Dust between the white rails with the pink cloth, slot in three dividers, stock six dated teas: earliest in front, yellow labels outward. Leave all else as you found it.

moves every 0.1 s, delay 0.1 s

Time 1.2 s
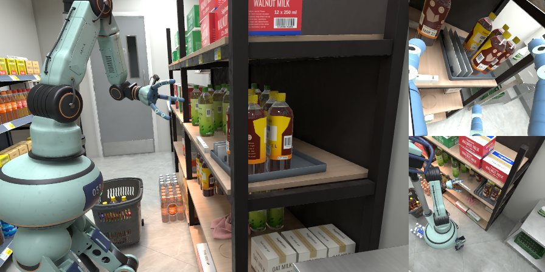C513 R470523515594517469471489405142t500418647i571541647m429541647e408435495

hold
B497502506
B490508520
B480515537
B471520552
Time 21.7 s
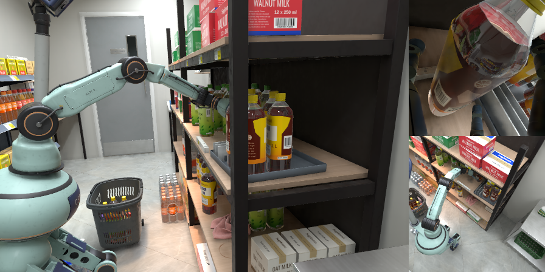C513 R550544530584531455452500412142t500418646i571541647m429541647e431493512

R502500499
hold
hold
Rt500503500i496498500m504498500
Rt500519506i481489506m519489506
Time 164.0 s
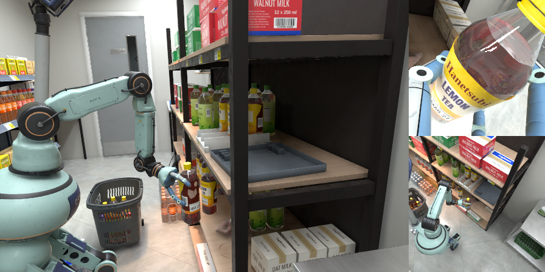C513 R482610497582532453450500413092t500454654i545536651m452533652e431503520

R497434520500489499500
R497435520500490499500
R497434521500491500500
R496434521500492500500
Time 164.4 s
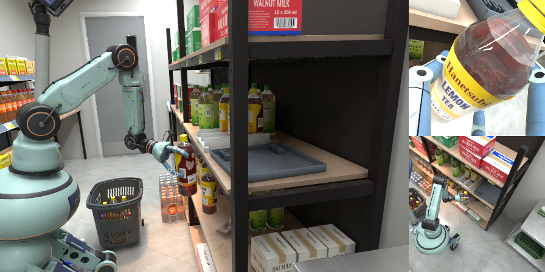C513 R480583505589531468466500406092t500454654i545536651m452533652e419477514

R496434521500492499500
R496436521500492499500
R498437521500490499500
R504440519501485500500
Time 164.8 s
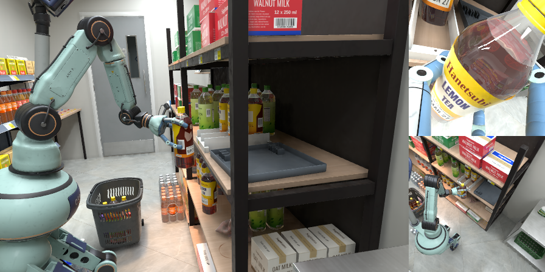C513 R478555515593531479478500402092t500454654i544536651m452533652e402455500

R511447517501481500500
R517462512501480499500
R518477507500481499500
R513489503500487500500
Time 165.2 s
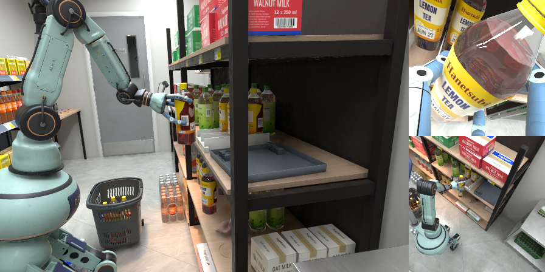C513 R482533523595531503504500400092t500454654i544536651m452533652e388444483

R508494501501493500500
hold
R501498500500499500500
hold
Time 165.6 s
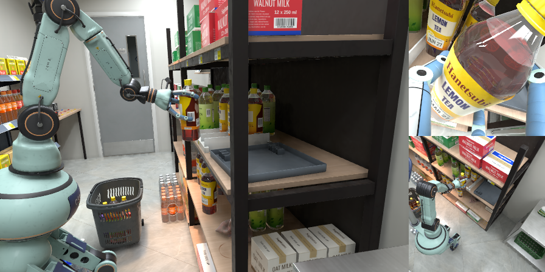C513 R487531524594531516517500401091t500454654i544536652m452533652e386443480

R499498499501500500500
hold
hold
R501497500500498500500
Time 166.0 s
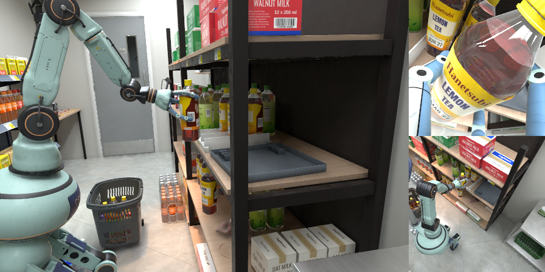C513 R487531524594531516517500401091t500454654i544536652m452533652e386443480

R504497501500496500500
R510497502501493500500
R516497502501490500500
R522498503500488500500
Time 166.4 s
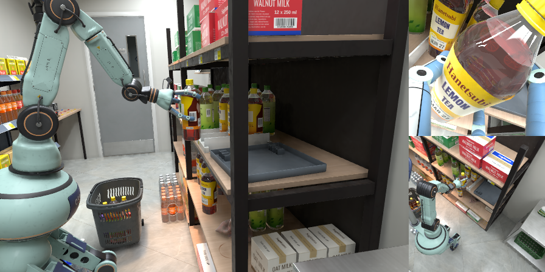C513 R489531525593531522523500403091t500454654i544536652m452533652e387443480

R527500504500488500500
R531502505501490500500
R532503505501491500500
R530504505500492501500
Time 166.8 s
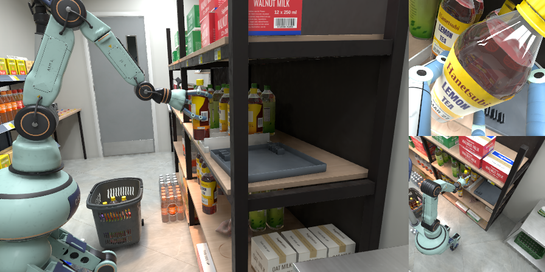C513 R501531527588531537539500408091t500454654i544536652m452533652e395446480

R530504505500493500500
R529504505501493500500
R527507505501494500500
R517512503500496500500
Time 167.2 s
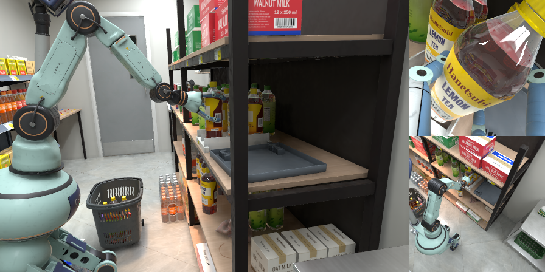C513 R514534530583531547549500413091t500454654i544536652m453533652e405452482

R507515501
R501514500
R499511500
R499507500501500500500
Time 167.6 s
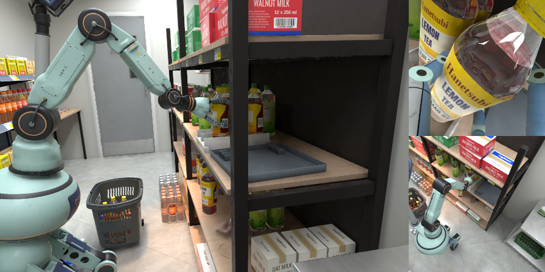C513 R519541531581531550552500415091t500454654i544536652m453533652e413457483

R499502500
hold
R499501500
hold
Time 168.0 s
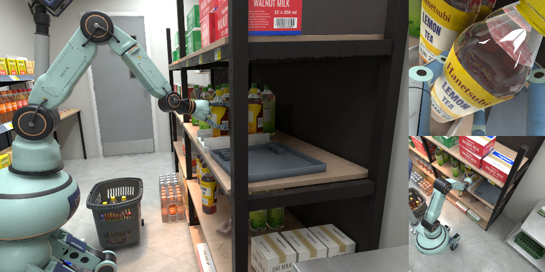C513 R519543531581531550552500415091t500454654i544535652m453533652e414458483

hold
R500502500t500515499i494493501m507492501
Rt500501500i499500500m499500500
Rt500498500i501501501m498501501
R501502499t500496499i502501502m497500501
R499501497t500494496i509502501m491501500
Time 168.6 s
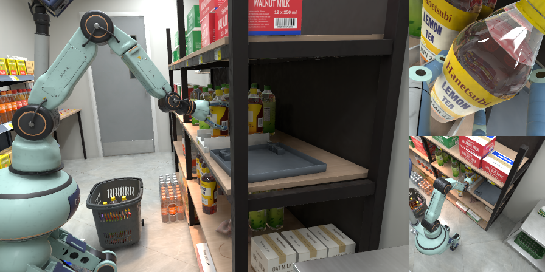C513 R519543531581531550552500415096t500451654i547537651m453535652e414458483

R496501494t500483491i516504497m483503496
R489501489t500464487i519502495m483504495
R481501484499500501500t500461488m486504495
R473507478497499505500t500482499i509500497m491503497
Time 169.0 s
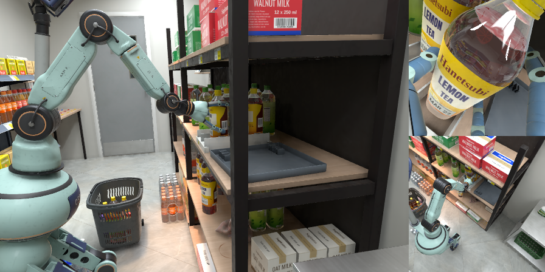C513 R517544528581531550552500415126t500433646i561540650m439537651e413457482

R467515474495498508500t500501504m495502498
R461525479494495509500t500507506i503501499m497501499
R456534489494492509500t500505503m498501499
R456543500495490507500t500502501
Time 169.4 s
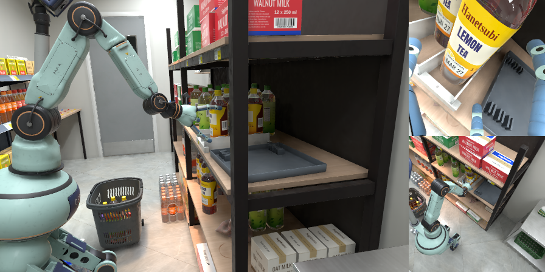C513 R502551519576542550555500417142t500416645i569540647m430540647e407453478

R459548508496488505500
R462552514498488503500
R465553517500489501500
R469554519501491500500
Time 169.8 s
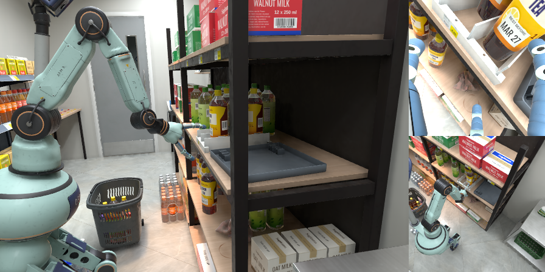C513 R484571521564550559568500427142t500418646i571541647m429541647e415458480

R473556520501494499500
R480558522
R489559524500500500500
R499560526500502500500
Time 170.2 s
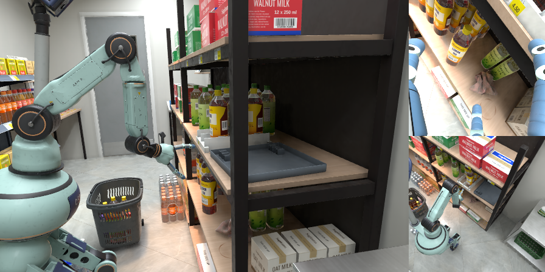C513 R472595531558549565574500433142t500418646i571541647m429541647e433478489

R507558528500503500500
R516555529501502499500
R524552530502501498500
R529550530504501496500
